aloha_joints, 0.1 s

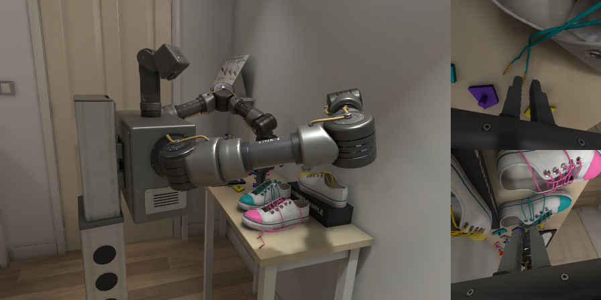R joints 109 43 -89 94 -71 37 60, 541 -191 215, -5 59 -81, -100 -7 0, 12. L joints 112 2 -124 87 -66 24 95, 549 96 44, -3 11 -99, -97 -24 0, 12. Torso joints 609. Base. Camera -154 -898 507, 45 86 -25, 89 -46 4
[1.954, 0.043, -2.157, 1.512, -1.148, 0.425, 1.660, 0.11, 1.899, 0.749, -1.562, 1.648, -1.234, 0.648, 1.052, 0.11, 0.609, 0.000, 0.000, 0.000]

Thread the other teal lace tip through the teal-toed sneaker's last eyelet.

[1.947, 0.101, -2.105, 1.552, -1.091, 0.379, 1.682, 0.11, 1.899, 0.750, -1.562, 1.648, -1.234, 0.649, 1.049, 0.11, 0.609, 0.000, 0.000, 0.000]
